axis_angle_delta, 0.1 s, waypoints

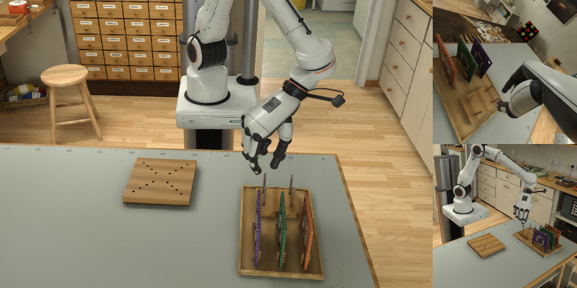R 593 163 118, 0 0 -100, 45 -89 0, 13, tips 22 41 176, 22 90 178, 9 62 106, -14 57 94, -31 55 85. Base. Camera 1461 37 772, -83 0 -56, 0 100 1

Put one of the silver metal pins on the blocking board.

position: -0.1 0.0 -0.6; gripper: 0.7; thumb: 0.0 0.6 -0.1; index: 0.1 -0.6 -0.1; middle: 0.0 0.0 -0.2; ring: 0.0 0.0 -0.2; little: 0.1 0.0 -0.2
base: 0.0 0.0 0.0
